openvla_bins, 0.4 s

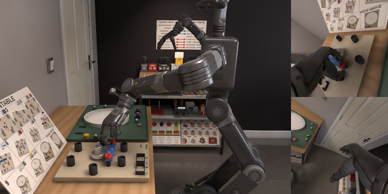R 148 -320 1690, -1 96 28, -97 -8 23, 96, tips 15 -12 123, 21 106 124, 4 106 125, -13 107 122, -28 104 102. L -136 171 1011, -2 96 28, 64 -21 74, 40, tips 15 -19 124, 24 -74 126, 6 -75 125, -10 -40 66, -21 -39 59. Base. Camera 524, 1 -96 -28

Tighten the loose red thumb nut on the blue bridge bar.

128 128 128 128 128 128 255 128 128 128 128 128 128 128 128 128 128 128 128 128 128 128 128 129 128 128 84 115 106 128 128 128 128 128 128 128 128 128 128 128 128 128 128 128 128 128 128
